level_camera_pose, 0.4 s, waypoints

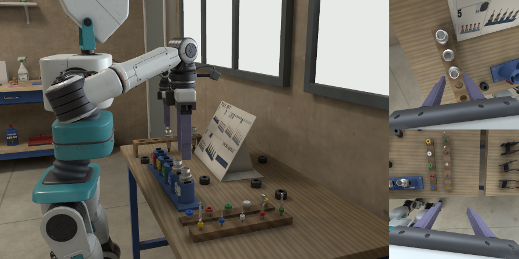R -30 290 955, 0 100 0, 15 0 -99, 80. L -144 422 1868, 0 100 0, 16 0 -99, 54. Base. Camera 580, 0 24 97, 100 1 0
R492572489500600500515500401080 L464606717500600500516500401054 B500500500

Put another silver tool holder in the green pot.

L466617717500600500516500401054
